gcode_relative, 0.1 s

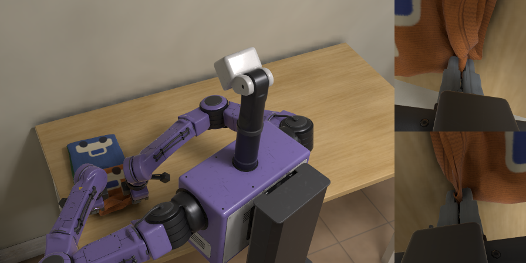R 371 134 36, 24 -9 -97, 90 -34 26, 7. L 425 260 37, 24 -9 -97, -90 34 -26, 7. Base. Camera -578 780 1466, 51 -49 -70, -67 -74 3

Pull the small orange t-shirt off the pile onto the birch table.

T1 G91 G1 X0.4 Y0.1 Z9.6 A0.0 B0.0 C0.0 S7.3
T2 G91 G1 X0.1 Y0.0 Z9.7 A0.0 B0.0 C0.0 S7.1
